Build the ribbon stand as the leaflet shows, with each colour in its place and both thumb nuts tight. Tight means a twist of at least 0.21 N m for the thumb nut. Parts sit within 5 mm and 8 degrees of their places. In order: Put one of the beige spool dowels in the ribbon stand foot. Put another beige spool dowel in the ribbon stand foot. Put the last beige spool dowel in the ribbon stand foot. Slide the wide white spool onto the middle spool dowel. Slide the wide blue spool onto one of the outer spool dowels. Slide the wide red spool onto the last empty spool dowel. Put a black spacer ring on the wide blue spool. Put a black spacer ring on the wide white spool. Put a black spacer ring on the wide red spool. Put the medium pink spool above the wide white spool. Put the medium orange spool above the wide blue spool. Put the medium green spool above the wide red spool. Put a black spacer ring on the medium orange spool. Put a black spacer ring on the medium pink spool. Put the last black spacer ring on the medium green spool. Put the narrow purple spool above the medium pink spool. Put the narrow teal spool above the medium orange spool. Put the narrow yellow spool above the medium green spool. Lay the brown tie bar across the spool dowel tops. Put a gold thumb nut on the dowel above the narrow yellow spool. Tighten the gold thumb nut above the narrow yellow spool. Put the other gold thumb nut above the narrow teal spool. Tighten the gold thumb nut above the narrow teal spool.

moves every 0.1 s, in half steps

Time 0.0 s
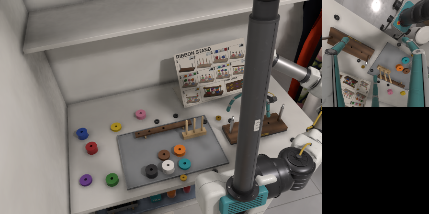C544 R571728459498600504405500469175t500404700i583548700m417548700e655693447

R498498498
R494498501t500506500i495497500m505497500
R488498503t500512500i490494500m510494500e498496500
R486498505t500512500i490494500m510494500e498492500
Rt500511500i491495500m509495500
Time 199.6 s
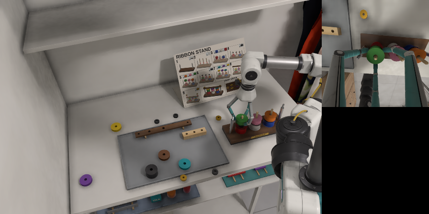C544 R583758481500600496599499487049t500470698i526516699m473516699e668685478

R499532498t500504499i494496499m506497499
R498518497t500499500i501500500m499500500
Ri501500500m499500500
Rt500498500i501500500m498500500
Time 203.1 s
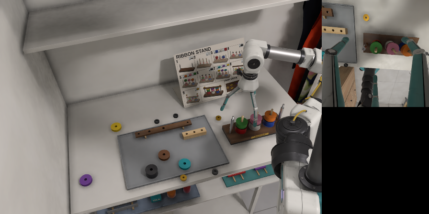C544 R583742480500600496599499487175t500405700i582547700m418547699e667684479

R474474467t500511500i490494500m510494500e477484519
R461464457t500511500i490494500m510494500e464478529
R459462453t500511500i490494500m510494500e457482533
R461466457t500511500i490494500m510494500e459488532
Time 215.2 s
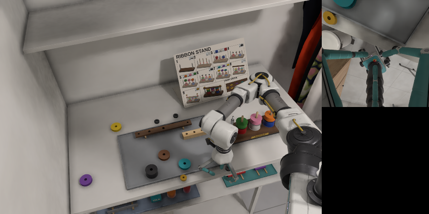C544 R551779419502600496598499520042t500472668i524514667m476513667e597711493

B497493481
B494486463
B493481451
B492480449
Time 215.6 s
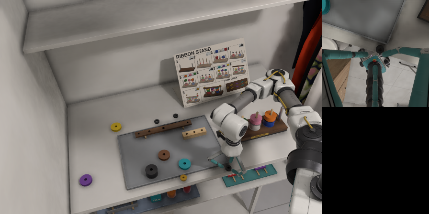C544 R564779429501600496600499509042t500472668i524514667m476513667e615711497

B494483458
B496491475
hold
hold
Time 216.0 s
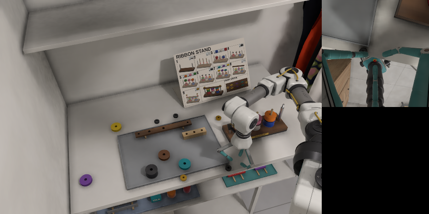C544 R572779434500600495600500502042t500472668i524514667m476513667e630711499

hold
hold
hold
R502500501 B500500500
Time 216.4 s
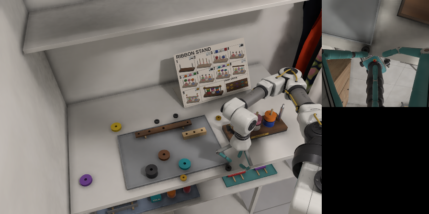C544 R571779433501600496600499502042t500472668i524514667m476513667e629711499

R493506497500492500500
R482514490500486500500
R474520487500482500500
R472522487502484501500
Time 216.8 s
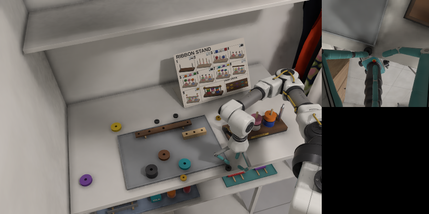C544 R568782433501600496600499510042t500472668i524514667m476513667e626712499

R478518490
R484512492502494501500
R489506494
hold
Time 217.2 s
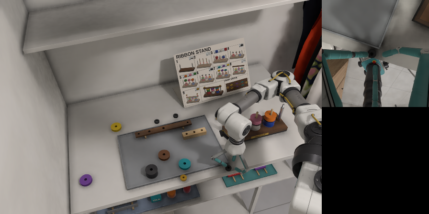C544 R566784432501600496599499513042t500472668i524514667m476513667e622714498

R497500495
hold
hold
hold
R495504496500512500500
